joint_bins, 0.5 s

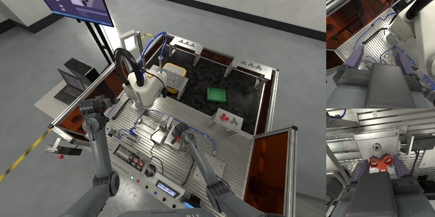R joints -1 2 -18 85 -15 -83 59, 393 -124 205, 0 0 -100, -44 -90 0, 70. L joints 9 1 10 111 0 -86 -1, 564 336 484, 56 9 -82, 17 -99 0, 94. Torso joints 786. Base. Camera 221 -2 1097, 42 -1 -91, -4 -100 0

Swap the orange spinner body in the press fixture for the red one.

105 126 189 161 96 118 83 162 128 128 128 128 128 128 128 255 128 128 128 128
